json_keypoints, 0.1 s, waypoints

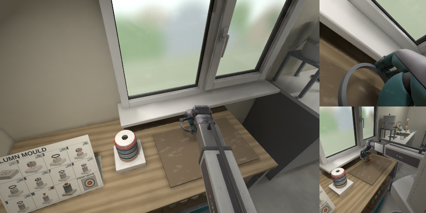R 669 293 177, 4 -6 -100, 86 50 0, 93, tips 16 -19 117, 21 109 117, 4 110 121, -13 107 119, -28 99 100. Base. Camera 30 205 883, 68 30 -68, 40 -92 0
{"arm": {"points": [664.6, 300.5, 296.9, 620.2, 264.7, 177.1, 718.0, 321.5, 177.3], "thumb": [15.6, -19.2, 117.3], "index": [21.4, 108.6, 117.0], "middle": [3.9, 110.2, 121.3], "ring": [-12.9, 106.9, 119.1], "little": [-28.4, 99.1, 99.8]}, "base": [0.0, 0.0, 0.000]}

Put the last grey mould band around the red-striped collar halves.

{"arm": {"points": [584.8, 387.8, 331.1, 544.7, 348.3, 210.9, 635.9, 415.2, 211.8], "thumb": [14.3, -17.5, 117.6], "index": [21.3, 104.9, 118.6], "middle": [3.9, 105.7, 121.8], "ring": [-12.3, 105.4, 119.1], "little": [-28.3, 99.9, 99.7]}, "base": [-0.1, 0.0, 0.000]}
